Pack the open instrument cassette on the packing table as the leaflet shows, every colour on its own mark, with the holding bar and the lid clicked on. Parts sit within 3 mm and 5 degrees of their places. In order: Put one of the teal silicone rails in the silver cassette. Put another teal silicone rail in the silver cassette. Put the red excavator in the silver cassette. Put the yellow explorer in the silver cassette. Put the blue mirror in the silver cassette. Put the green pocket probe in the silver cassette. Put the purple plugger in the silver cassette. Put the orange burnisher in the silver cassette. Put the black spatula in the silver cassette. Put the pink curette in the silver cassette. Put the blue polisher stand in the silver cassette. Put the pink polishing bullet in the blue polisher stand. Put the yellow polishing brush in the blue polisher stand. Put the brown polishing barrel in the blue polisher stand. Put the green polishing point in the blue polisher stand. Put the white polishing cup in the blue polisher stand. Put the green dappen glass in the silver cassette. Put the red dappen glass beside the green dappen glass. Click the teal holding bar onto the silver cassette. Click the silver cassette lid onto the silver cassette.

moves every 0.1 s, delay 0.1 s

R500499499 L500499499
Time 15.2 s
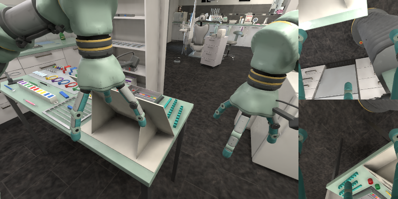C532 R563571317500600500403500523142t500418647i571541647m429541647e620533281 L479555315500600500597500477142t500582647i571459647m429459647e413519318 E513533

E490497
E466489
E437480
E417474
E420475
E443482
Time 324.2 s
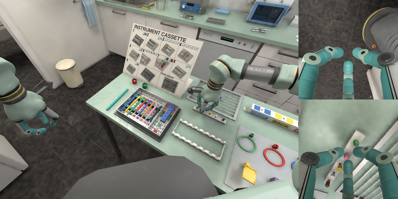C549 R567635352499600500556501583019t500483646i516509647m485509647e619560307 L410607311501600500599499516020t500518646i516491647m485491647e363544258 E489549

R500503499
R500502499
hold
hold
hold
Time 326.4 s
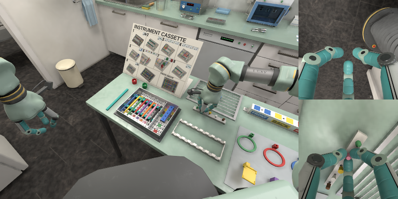C549 R567636351500600500556501583008t500489647i510506648m488507648e619561307 L410607311501600500599499516020t500518646i516491647m485491647e363544258 E489549

Rt500503498i495497496m509495496
hold
Ri496498497m507496497
hold
hold
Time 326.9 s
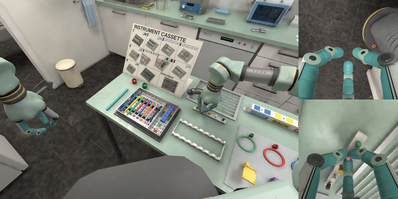C549 R566637352500600500555501583006t500489647i509505647m489506647e619561308 L410607311501600500599499517020t500518646i516491647m485491647e363544257 E489549

hold
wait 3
R500498499
R500497499
R500496499
R501495499
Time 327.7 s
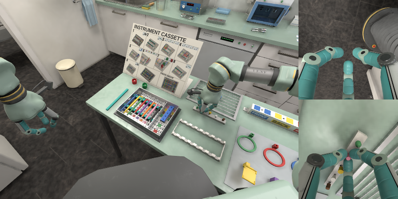C549 R567637352500600500555501583006t500489647i509505646m489506647e619561308 L410607311501600500599499517020t500518646i516491647m485491647e363544257 E489549

R501494499
R501493499
R500493499
R500493499
R500493499
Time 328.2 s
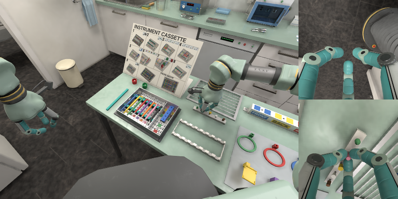C549 R567634351499600500556500583006t500489647i510505646m489506647e620560306 L410607311501600500599499516020t500518646i516491647m485491647e363544258 E489549

R500494498
R500494498
hold
R500496499
Ri495499498
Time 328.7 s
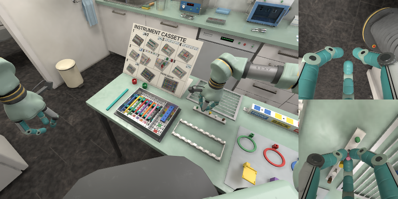C549 R567632351500600500556501583006t500489647i510505646m489506647e620559306 L410607311501600500599499516020t500518646i516491647m485491647e363544258 E489549

hold
hold
R498494499501502500500
R495489499501504500500
R490483500501508500500
